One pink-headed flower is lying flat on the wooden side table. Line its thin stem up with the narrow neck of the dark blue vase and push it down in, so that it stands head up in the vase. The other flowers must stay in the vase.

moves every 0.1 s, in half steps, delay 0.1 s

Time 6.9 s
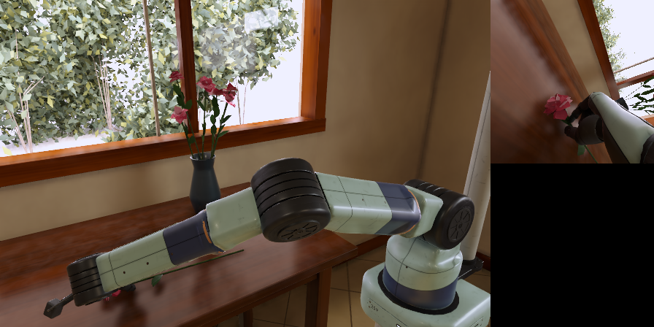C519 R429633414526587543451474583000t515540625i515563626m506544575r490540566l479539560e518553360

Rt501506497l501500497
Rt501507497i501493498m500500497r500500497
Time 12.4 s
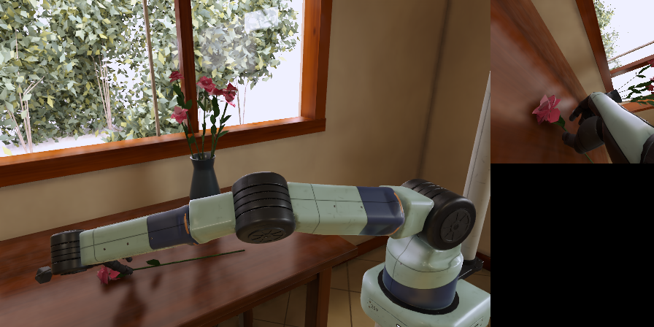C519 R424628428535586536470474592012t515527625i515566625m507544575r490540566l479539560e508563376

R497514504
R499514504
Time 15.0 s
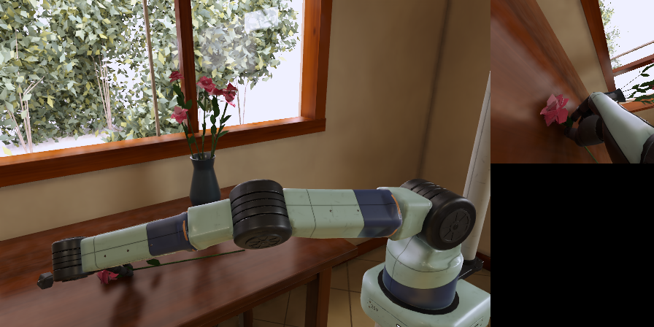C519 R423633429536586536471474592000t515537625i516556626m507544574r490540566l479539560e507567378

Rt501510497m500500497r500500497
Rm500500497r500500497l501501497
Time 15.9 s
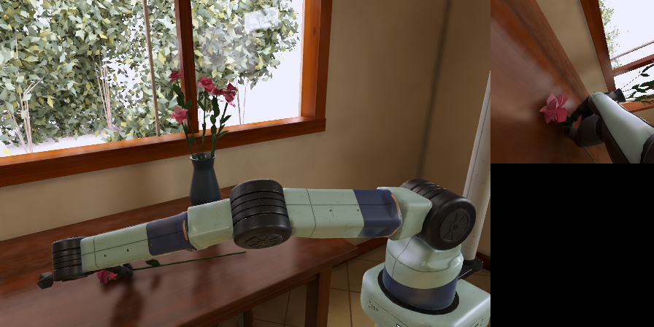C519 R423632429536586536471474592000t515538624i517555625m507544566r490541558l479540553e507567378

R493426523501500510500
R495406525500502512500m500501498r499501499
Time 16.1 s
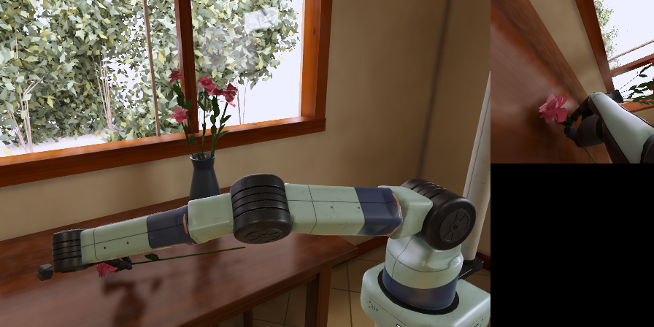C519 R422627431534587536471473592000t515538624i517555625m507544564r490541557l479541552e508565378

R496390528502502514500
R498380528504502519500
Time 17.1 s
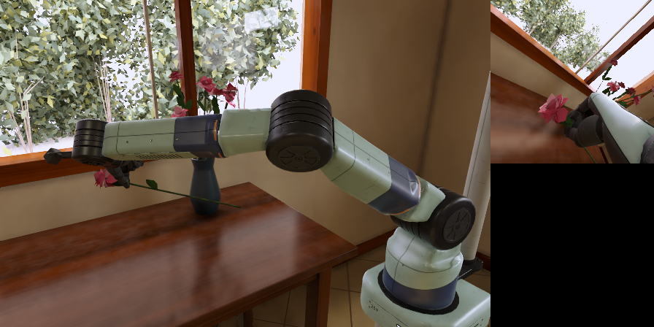C519 R426573443501592539486462591000t515538624i517555625m507545563r490542556l478541551e523530374

R542384520504504533500
R548384519506502533500
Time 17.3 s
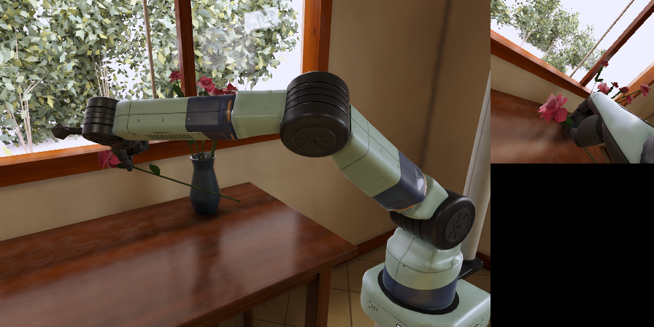C519 R429562445492591540492460591000t515538624i517555625m507545563r490542556l478541551e528523373

R554386519505502535500
R558390518505504535500
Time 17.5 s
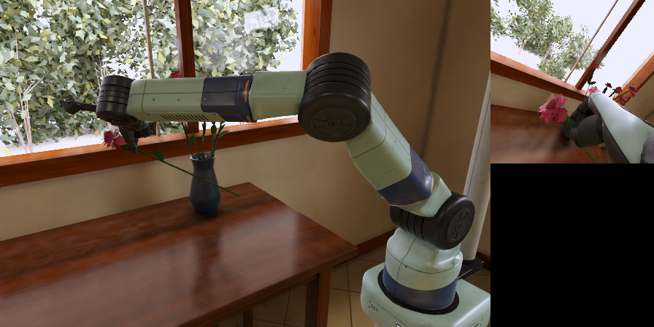C519 R433551446483589541497458591000t515538624i517555625m507545563r490542556l478541551e535516372

R564394519505504537500
R568396517505504537500
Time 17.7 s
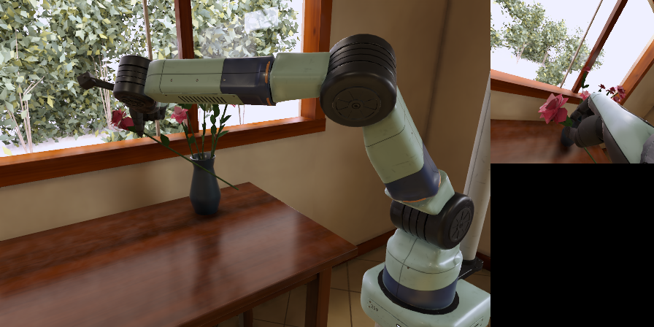C519 R438541448473586543503456590000t515538624i517555625m507545563r490542556l478541551e543510370

R574400520505504539500
R578404521505504541500
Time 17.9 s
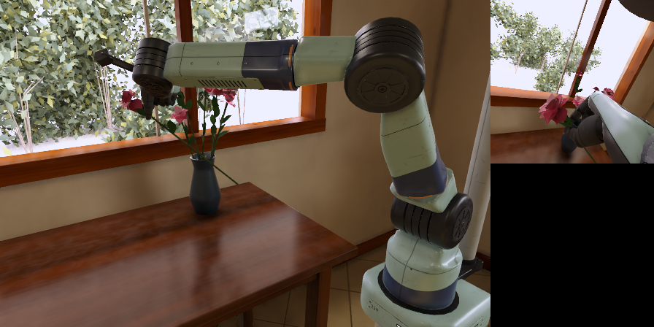C519 R444531450463582544509456589000t515538624i517555625m507545563r490542556l478541551e551505369

R584410522504504543500
R588416520506504543500
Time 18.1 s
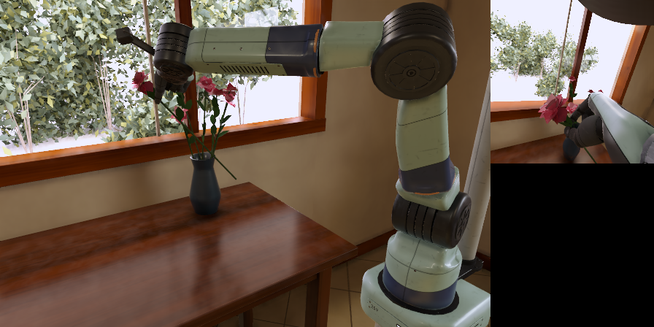C519 R449524452455577545514456589000t515538624i517555625m507545563r490542556l478541551e560501368

R590424520506504543500
R590434522506504541500
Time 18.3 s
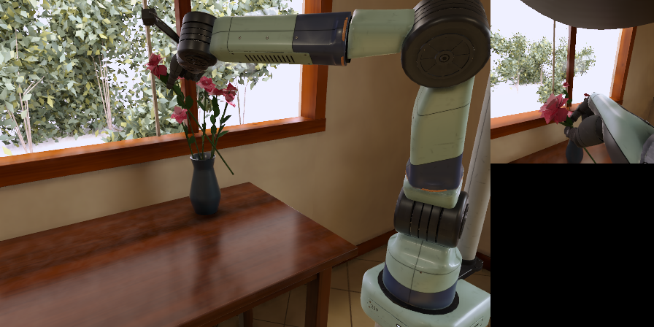C519 R459514454443567547523458588000t515538624i517555625m507545563r490542556l478541551e570497368

R592442525505504541500
R592450525504504543500
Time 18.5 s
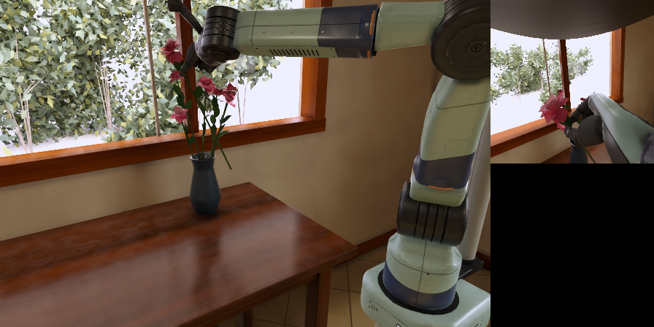C519 R467507457435558549529460587000t515538624i517555625m507545563r490542556l478541551e579494367

R592458525504504543500
R590466524506506543500
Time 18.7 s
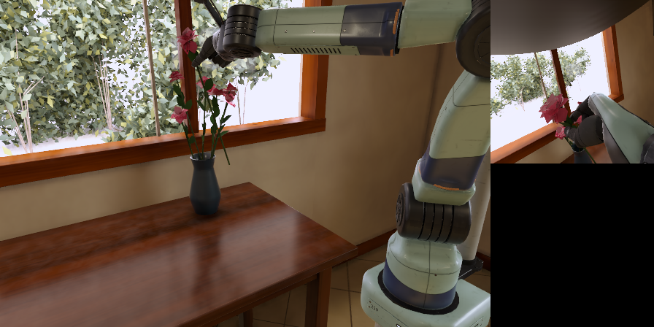C519 R475503459428548550535464586000t515538624i517555625m507545563r490542556l478541551e587494365

R589474526506506543500
R590482524506506543500e505546420
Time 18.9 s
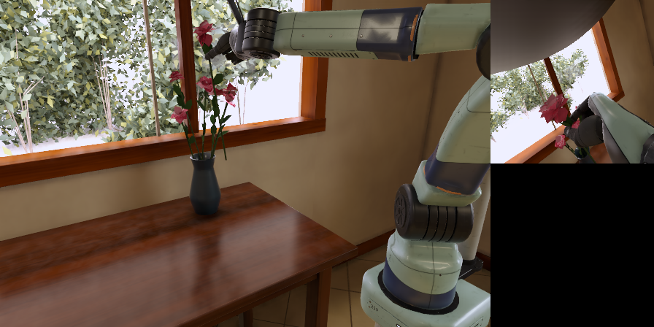C519 R481500461424540551540467585000t515538624i517555625m507545563r490542556l478541551e591496359

R587490526504504543500e489554420
R580498523505504541500e463564418
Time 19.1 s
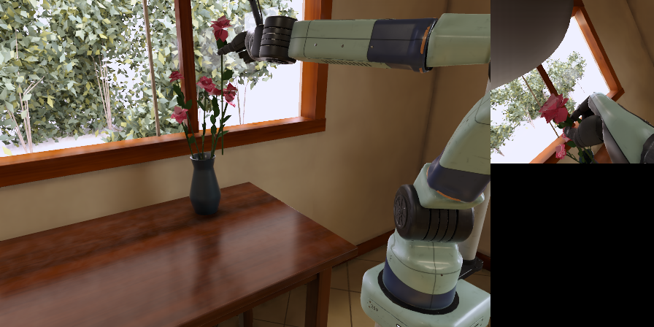C519 R491497464419525554547472584000t515538624i517555625m507545563r490542556l478541551e592501351

R567504523505504537500e438572423
R554508519504504531500e432568438
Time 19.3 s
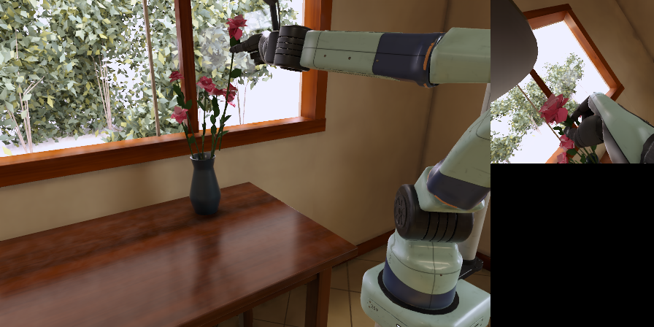C519 R497497466418517554550477583000t515538624i517555625m507545563r490542556l478541551e589506344

R540508516503502523500e441554458
R525506509502502514500e459536474
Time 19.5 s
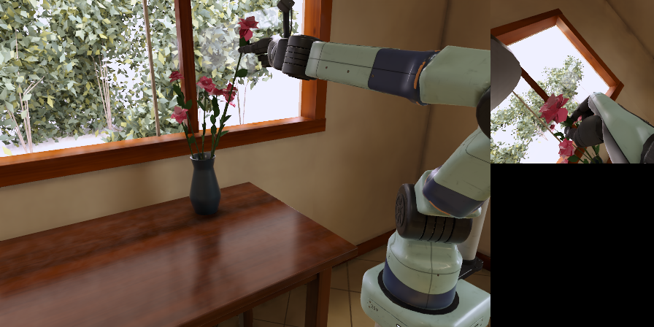C519 R502497468417507555553481582000t515538624i517555625m507545563r490542556l478541551e583513337

Re479518489
R504502503
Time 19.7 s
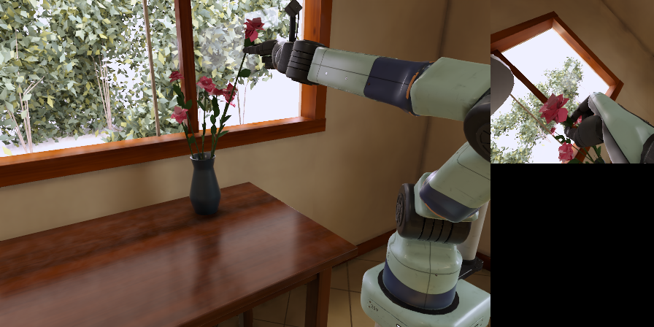C519 R505497469417502556555483582000t515538624i517555625m507545563r490542556l478541551e578517335

hold
hold
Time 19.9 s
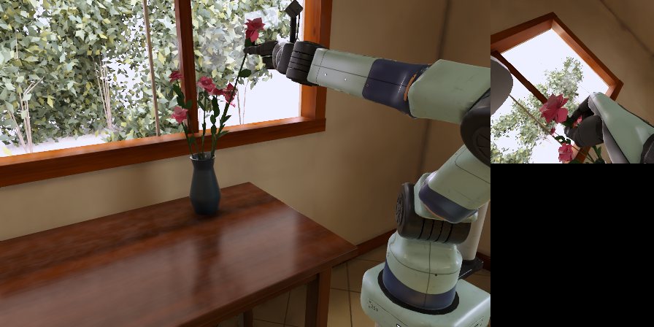C519 R505498469417501556555484582000t515538624i517555625m507545563r490542556l478541551e577518334

hold
R490500515
R480502532502498498500t502510497r500501499l500501500
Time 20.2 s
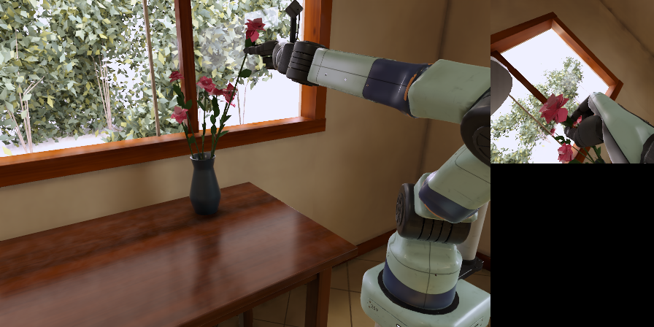C519 R506498469417501556555484582000t515538624i517555625m507545563r490542556l478541551e578518334

R469506550505498497500
R464512560505498497500
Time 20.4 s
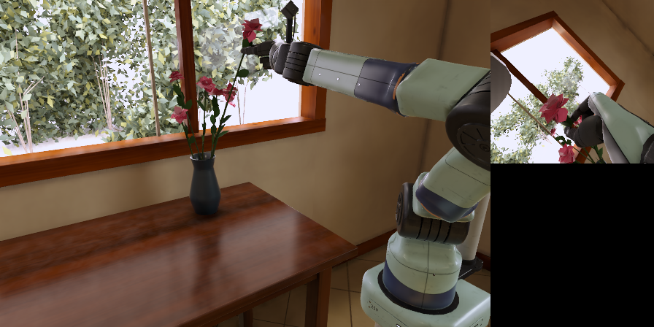C519 R504498471417501556555483582000t516538624i517555625m507545563r490542556l478541551e574517336

R461520563505498497500
R461528563
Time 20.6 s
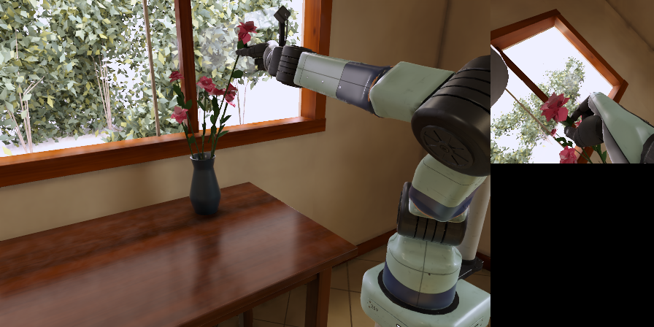C519 R501498477417501555554481582000t516538624i517555625m507545563r490543556l478542551e566518339

R462538557e410526540
R462546553e420526538
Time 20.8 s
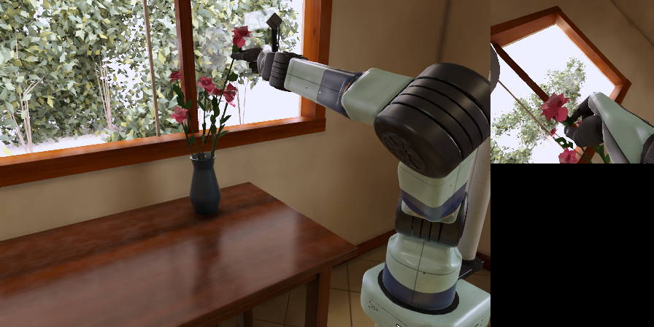C519 R496502484416501555553480582000t516538624i517555625m507545563r490543556l478542551e556520342

R470556544e429534531
R473564535e435542521
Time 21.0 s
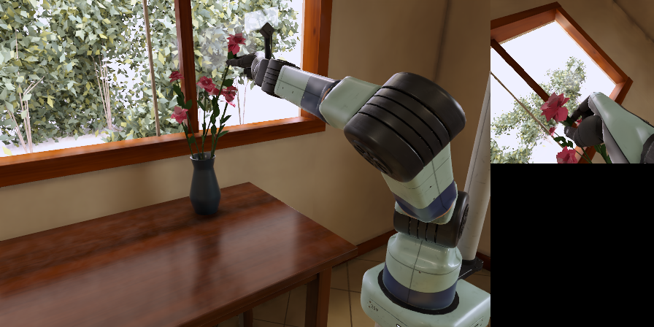C519 R492506489416501555553480582000t516538624i517555625m507545563r490543556l478542551e548522346

R473570521501500496500e442550512
R472572512501502494500
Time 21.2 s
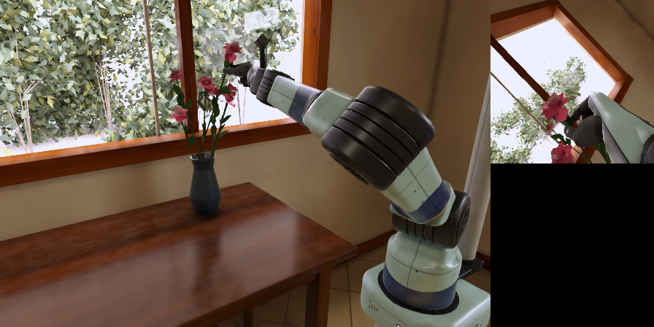C519 R490512492416501555553480582000t516538624i517555625m507545563r490543556l478542551e542526348

R472572510497502492500
R472570516493502491500
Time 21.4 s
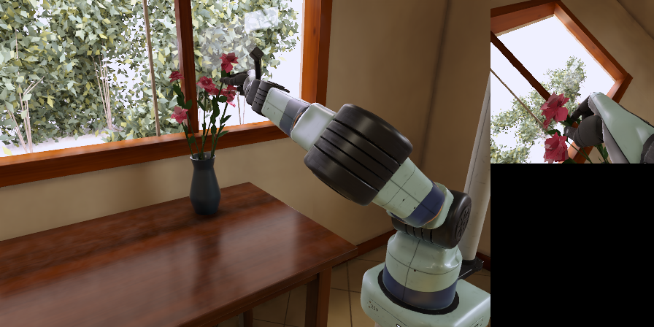C519 R487519493417503555553478582000t516538624i517555625m507545563r490543556l478542551e537531349

R474562531487502492500
R470556542483502492500
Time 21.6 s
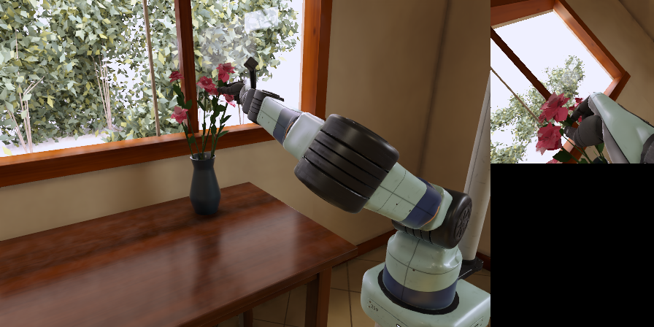C519 R485526494417507556553479582000t516538624i517555625m507545563r490543556l478542551e534535350

R474556545483502492500
R473560539485502492500
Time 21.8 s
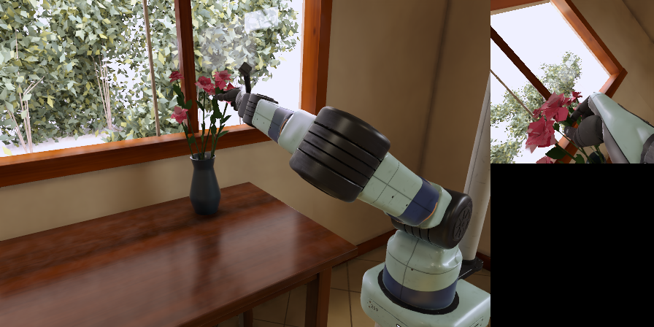C519 R482531499418512556553482583000t516538624i517555625m507545563r490543556l478542551e532533353

R473566533489502494500
R473568533493500495500
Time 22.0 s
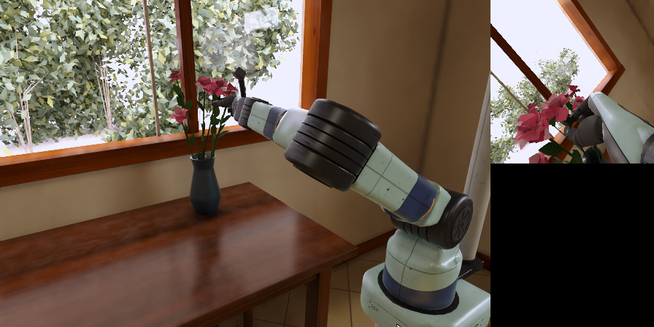C519 R479537502418516556554484583000t516538624i517555625m507545563r490543556l478542551e531530357

R476570529495500495500
R478570527495500495500
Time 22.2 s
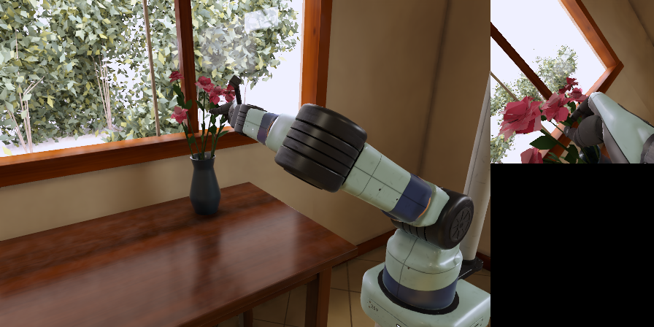C519 R477543505419518555553485583000t516538624i517555625m507545563r490543556l478542551e528532360

R481566522
R485558518
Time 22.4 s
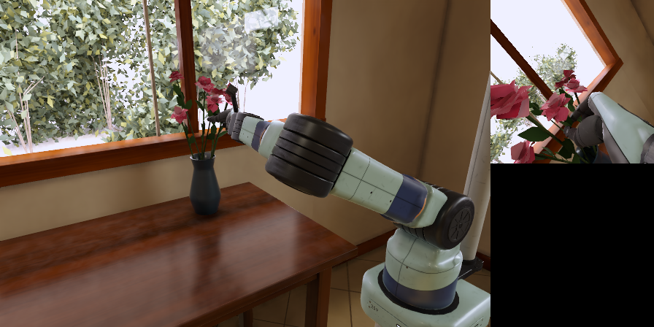C519 R475550507419520555553486583000t516538624i517555625m507545563r490543556l478542551e524536363

R488544511498500500500t500510497
R493532507
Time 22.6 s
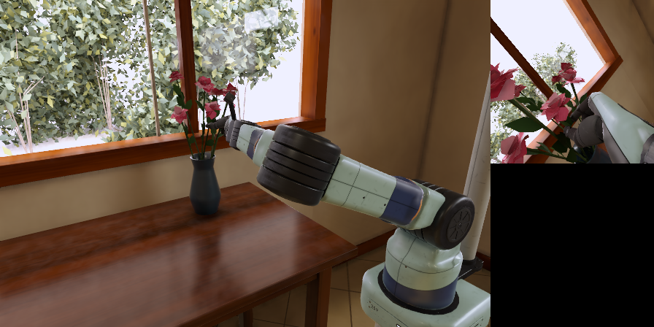C519 R474555509419521555553486583000t516538624i517555625m507545563r490543556l478542551e521540364

R495518503
hold
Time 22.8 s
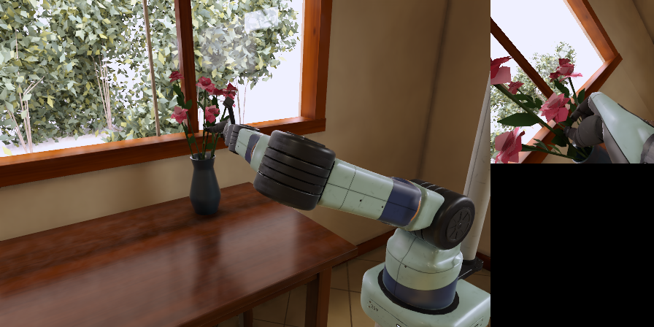C519 R473557509419521555553487584000t516538624i517555625m507545563r490543556l478542551e520542365

R500500500
hold
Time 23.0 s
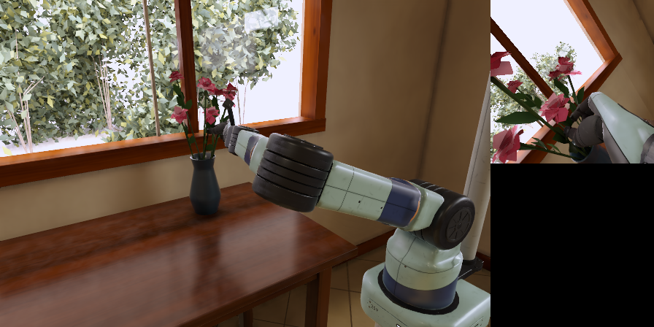C519 R473558510419521555553487584000t516538624i517555625m507545563r490543556l478542551e519543365

hold
Rt500505498i500495498
Rt501500500i500499500
Rt500498500i500502500
